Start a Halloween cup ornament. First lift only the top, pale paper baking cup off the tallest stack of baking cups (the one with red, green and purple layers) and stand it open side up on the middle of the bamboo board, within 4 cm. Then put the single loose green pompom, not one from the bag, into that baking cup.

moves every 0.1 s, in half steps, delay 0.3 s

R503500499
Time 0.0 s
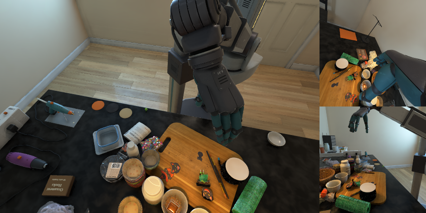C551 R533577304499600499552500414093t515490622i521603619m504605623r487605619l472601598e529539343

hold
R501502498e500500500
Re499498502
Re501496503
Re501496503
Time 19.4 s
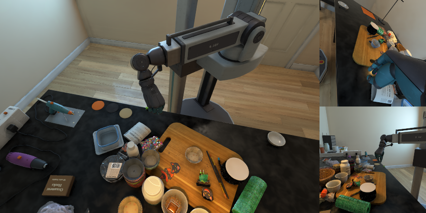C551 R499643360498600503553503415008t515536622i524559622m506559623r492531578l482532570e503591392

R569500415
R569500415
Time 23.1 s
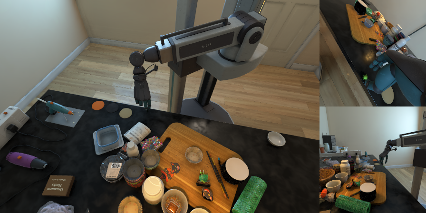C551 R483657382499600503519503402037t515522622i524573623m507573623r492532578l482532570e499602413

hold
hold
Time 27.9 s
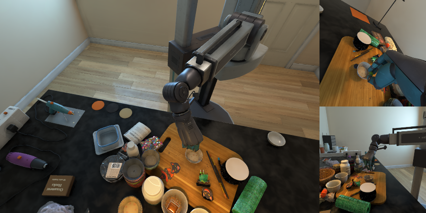C551 R531643318499600501551501414008t515536621i523558622m506560623r492529564l483531557e531592358

R505500496498500499500m500496499r500501500l501500503
Rr500501501
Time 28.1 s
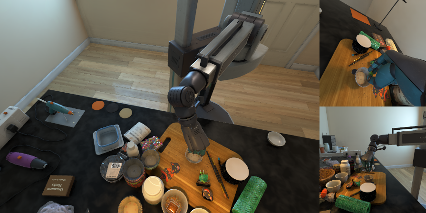C551 R535644314499600501552501415008t515536621i523558622m506560623r492529564l483531557e533592355

Rl501500503
Rt499504498i501500500r500500501l501500503
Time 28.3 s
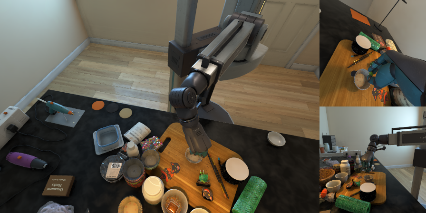C551 R536644313500600501553501415008t515536622i523558622m507560623r492529564l483531557e534592354

Rt499503499r500500501l501500503
R501502498t499502499m499497499r499500502l501500504
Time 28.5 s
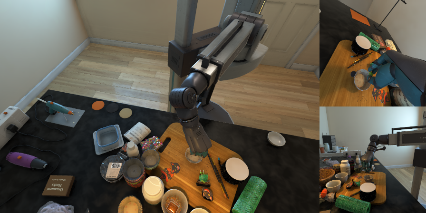C551 R536644313500600500553500415008t515536622i523558622m507560623r492529565l483531558e534592354

R500508500i499500500r499500502l500501504
R500518500r499500503l500501504
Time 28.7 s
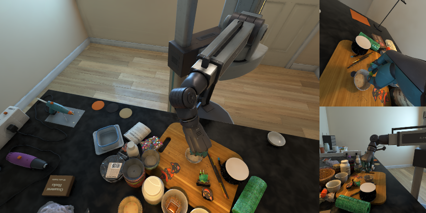C551 R536644313500600500553500415008t515536622i524558622m507560623r492529567l483531559e534592354

R499534502t500503499m500497499l500501504
R499546502t500504499
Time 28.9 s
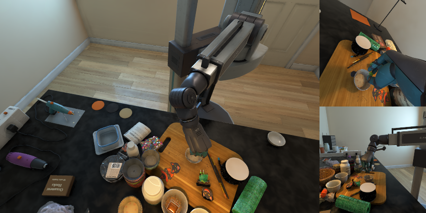C551 R536644313500600500553500415009t514535622i524558622m507560623r492529568l483531561e534592354

R499544502m500496498r500500499l501500501
R502536501t500505499i500499500r500500498l501500500
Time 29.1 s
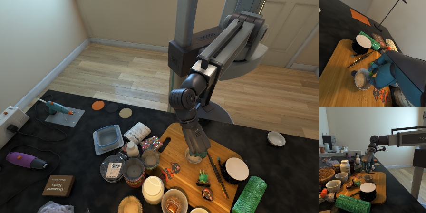C551 R536646313500600500553500415009t514535622i523559622m506560623r491529571l482531563e534594354

R501526498r500500497l501500499
R503520499
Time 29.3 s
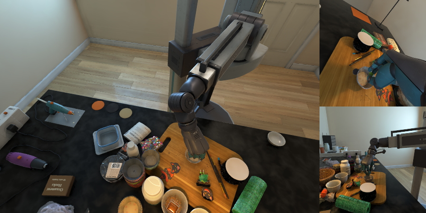C551 R535651313500600500553500415009t514535622i523559622m506560624r491530572l482531564e533598355

R503510499t500504499
Rt500503499i500501500m500497499r500500499l501500501
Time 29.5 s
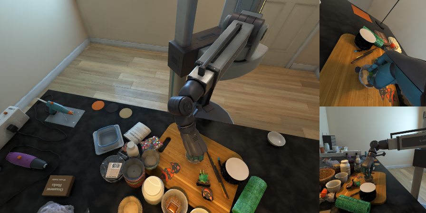C551 R535655314500600500553500415009t514535622i523559622m506560623r491530572l482531564e533601355

R501500498t500502499r500500501l501500502
Rl501500503
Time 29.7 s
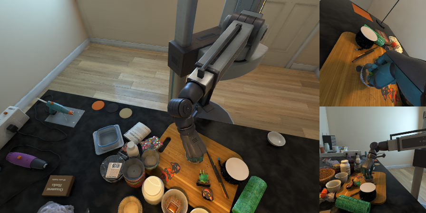C551 R535657314500600500553500415009t514535622i523558622m506560623r491530571l482531563e533603355

Rt500502499m500498499r500501502l500501503
Rt500503499m500497499l500501503
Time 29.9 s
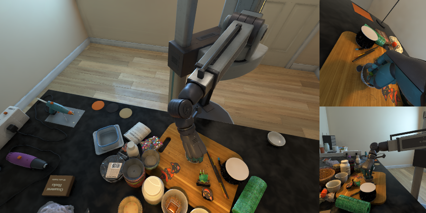C551 R535658314500600500553500415009t514535622i523558622m506560623r491530571l483531563e533604355

Rt500502500m500499500l500500501
Rt500500501m500499500r500499499l500499499
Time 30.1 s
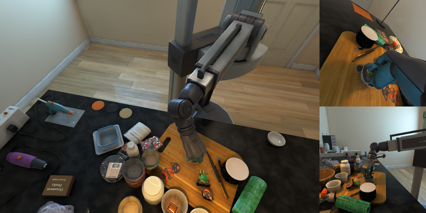C551 R535658314500600500553500415010t514535622i523559622m506560623r492530572l483531564e533604354

Rt500499500m500501500
Ri500501500
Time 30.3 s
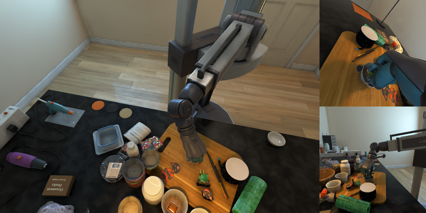C551 R535658314500600500553500415010t515535622i523559622m506560623r492531574l482532566e533604354

Rt500499499i500502500m500501499r500500499
Rt500499500m500501500
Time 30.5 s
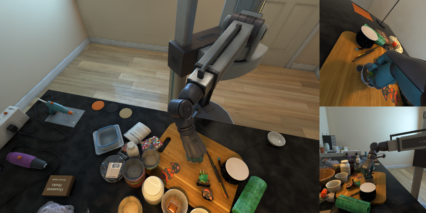C551 R535658314500600500553500415011t514534623i523559622m506561624r492530574l482531566e533604354

Rt500496500i500505501m500504500
hold
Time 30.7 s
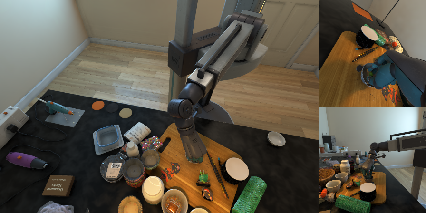C551 R535658314500600500553500415012t514533622i523559622m506562624r492530573l482531565e533604354

Ri500503500r500500501l500501501
Rr500501503l500501502
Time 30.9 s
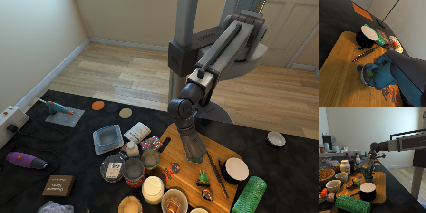C551 R535658314500600500553500415014t514532622i523561623m506563623r492530573l482531565e533604354

Rl501501504
Rr500501503l500501504
